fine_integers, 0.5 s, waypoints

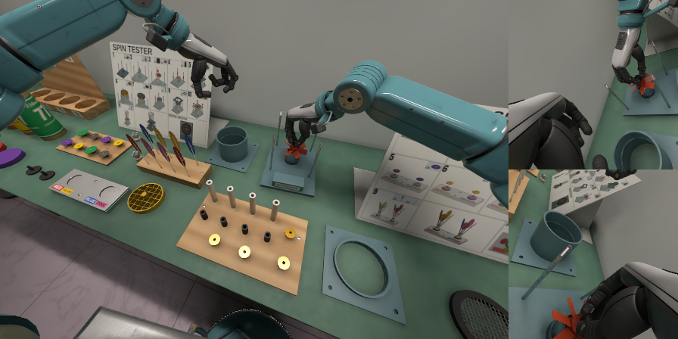R 626 -22 98, 4 -1 -100, 71 70 2, 9, tips 16 34 124, 21 57 125, 4 59 125. L 625 201 212, 0 0 -100, -68 73 0, 19, tips 17 -23 106, 17 -71 107, 6 -44 74. Base. Head 12 49. Camera 214 16 425, 64 13 -76, 21 -98 0
62599,-2166,9766,11954,28623,144,883,1575,3378,12433,2110,5665,12503,431,5857,12484,62467,20081,21242,11441,-29256,58,1942,1678,-2284,10638,1677,-7099,10744,604,-4352,7398,0,0,0,2065,8580

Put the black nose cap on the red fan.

62622,-2238,9261,11953,28624,143,0,1608,4441,12134,2070,5229,12358,460,5287,12216,62467,20083,21243,11443,-29255,59,1968,1648,-2295,10641,1667,-7103,10737,607,-4357,7373,-1,-6,-1,2065,8580
